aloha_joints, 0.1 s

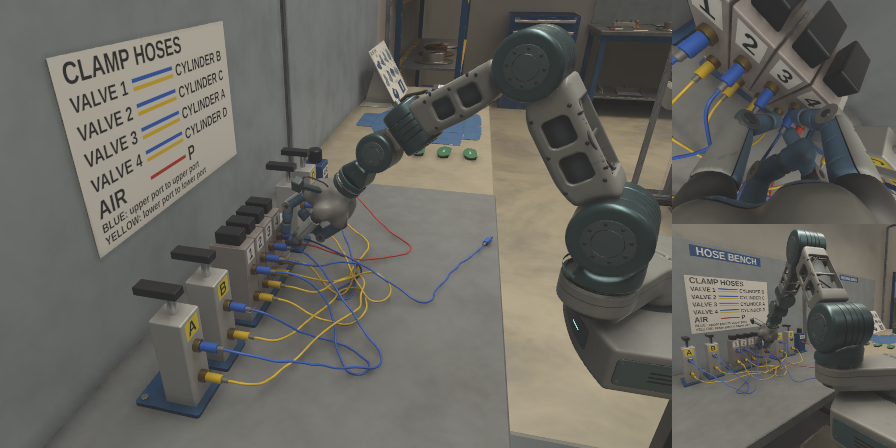R joints -48 67 27 107 -10 8 79, 701 -6 116, 64 -4 -77, -7 -100 0, 7, tips 0 -16 159, 25 0 159, 0 10 157, 23 0 99. Torso joints 576. Base. Camera 407 831 606, 22 -86 -46, -97 -24 -1
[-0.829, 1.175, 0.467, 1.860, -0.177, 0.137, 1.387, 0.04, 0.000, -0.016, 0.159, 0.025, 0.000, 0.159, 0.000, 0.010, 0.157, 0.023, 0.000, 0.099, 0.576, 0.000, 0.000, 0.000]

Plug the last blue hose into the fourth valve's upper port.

[-0.820, 1.156, 0.487, 1.832, -0.172, 0.142, 1.395, 0.00, 0.000, 0.000, 0.149, 0.026, 0.000, 0.160, 0.000, 0.003, 0.154, 0.023, 0.000, 0.099, 0.576, 0.000, 0.000, 0.000]
